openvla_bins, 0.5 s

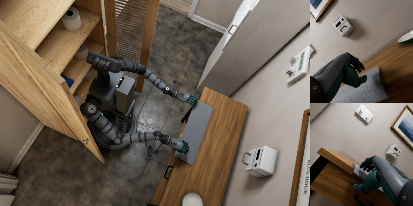R 292 -10 1781, 65 53 55, 67 -6 -74, 57, tips 15 11 125, 21 83 125, 4 83 125, -12 84 122, -28 85 109. L 193 334 1556, 52 54 67, -78 -3 63, 16, tips 16 -30 124, 21 -62 125, 4 -62 125, -13 -62 121, -28 -64 109. Camera 2402, 13 -37 -92

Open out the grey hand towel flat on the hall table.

129 128 127 128 128 128 152 128 128 128 128 128 128 128 128 128 128 128 128 128 128 128 129 129 128 128 128 128 28 127 128 128 128 128 128 128 128 128 128 128 128 128 128 128
